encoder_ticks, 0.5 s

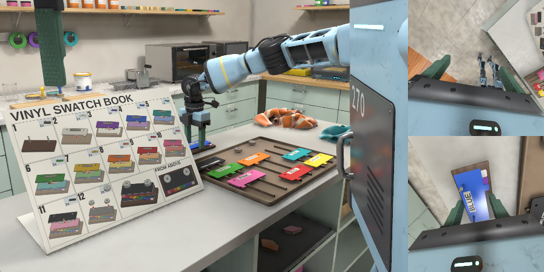R joints 86 54 -107 43 -75 67 -68, 488 -595 26, 0 0 -100, -82 57 0, 58. L joints -26 143 38 92 132 -82 31, 451 301 384, 0 0 -100, 0 -100 0, 110. Torso joints 518. Base. Camera 231 570 434, 18 -94 -30, -98 -19 0
3022,2662,831,2540,1197,2813,1274,58,1750,3673,2479,3091,3548,1120,2398,110,518,0,0,2048

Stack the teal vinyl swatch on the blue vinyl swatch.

3032,2667,830,2550,1193,2819,1278,58,1750,3673,2479,3091,3548,1120,2398,110,518,0,0,2048
